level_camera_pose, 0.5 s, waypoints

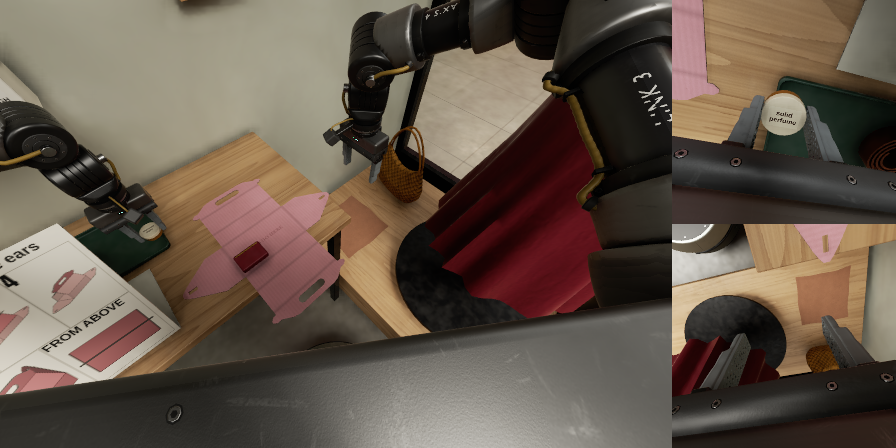R 62 470 473, 0 100 1, -69 0 72, 80. L -463 535 323, 0 100 0, -73 0 -68, 44. Base. Camera 604, 0 84 54, 100 0 0
R515618368500600501431500572080 L384634331500600500427500432044 B500500500

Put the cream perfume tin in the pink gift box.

L423635331500600500427500431035
